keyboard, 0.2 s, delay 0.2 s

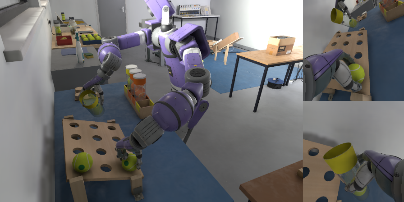R -281 479 891, 1 99 -16, -100 0 -5, 67, tips 15 6 125, 24 88 126, 6 88 126, -10 43 56. L -77 565 593, 0 100 0, 77 0 -63, 62, tips 15 -7 124, 24 -84 126, 6 -85 125, -10 -40 67. Base. Camera 668, 0 46 89, 100 0 0

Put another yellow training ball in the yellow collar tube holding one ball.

R> x15 L> r11 x22 thumb -1 -2 -1 index 0 3 -1 middle 0 3 -1 ring 0 0 -3
